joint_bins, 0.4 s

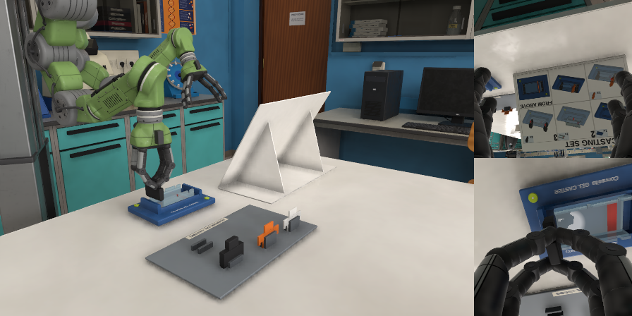R joints 52 -37 55 96 116 152 45, 249 -419 991, -1 -1 -100, 94 33 -2, 0, tips 20 -2 144, 18 8 145, -18 4 143, -18 -6 145. L joints -10 -13 54 92 153 141 -11, 484 18 1129, 24 -48 -85, 93 35 7, 126, tips 18 74 147, 18 -74 147, -18 -74 147, -18 74 147. Torso joints 846. Base. Camera 179 -1302 1297, 30 91 -28, 95 -31 0

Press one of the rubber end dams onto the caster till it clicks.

128 130 123 130 130 125 132 0 128 128 128 128 128 128 128 128 128 128 128 128 128 128 128 128 128 128 128 255 128 128 128 128 128 128 128 128 128 128 128 128 128 128 128 128
